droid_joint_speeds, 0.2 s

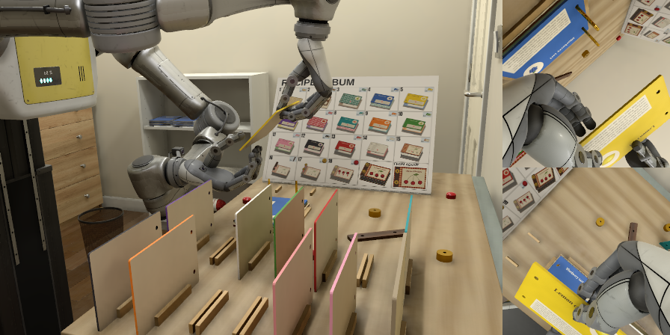R joints 85 20 -60 70 91 -100 60, 641 49 1079, -71 0 -71, 70 12 -70, 0, tips 17 43 134, 25 58 136, 6 57 134, -11 55 132. L joints 45 20 -93 96 -52 -101 -80, 570 11 1011, 71 0 70, -70 -14 70, 27, tips 15 -29 134, 25 -72 135, 7 -72 135, -12 -72 132. Torso joints 772. Base. Camera 912 -822 1198, -36 90 -25, 93 36 -4

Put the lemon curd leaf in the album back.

[0.00, 0.00, 0.00, 0.00, 0.00, 0.00, 0.00, 1.00, 0.000, 0.000, 0.000, 0.000, 0.000, 0.000, 0.000, 0.000, 0.000, 0.000, 0.000, 0.000, 0.00, 0.00, 0.03, -0.02, 0.02, -0.01, 0.00, 0.82, 0.005, -0.015, 0.000, 0.000, 0.015, 0.000, 0.000, 0.015, 0.000, 0.000, 0.015, 0.000, 0.000, 0.000, 0.000, 0.00]
